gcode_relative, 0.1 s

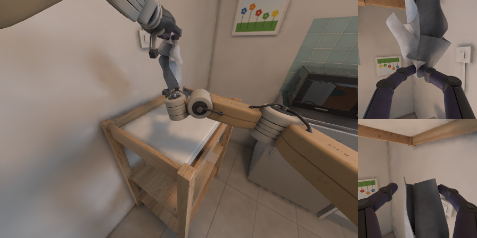R 673 -103 1102, 98 -15 -13, 15 99 0, 69, tips 0 -43 146, 0 42 147. L 615 -75 1315, 88 -40 -26, 42 91 1, 0, tips 0 9 145, 0 -8 146. Head -10 33. Camera 119 -16 1304, 82 -15 -55, -17 -98 0

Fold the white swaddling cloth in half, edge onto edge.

T1 G91 G1 X2.5 Y-0.5 Z0.5 A0.1 B0.0 C-2.5 S65.6
T1 M100 (thumb) 0.0 2.2 0.0
T1 M100 (index) 0.0 -2.6 0.0
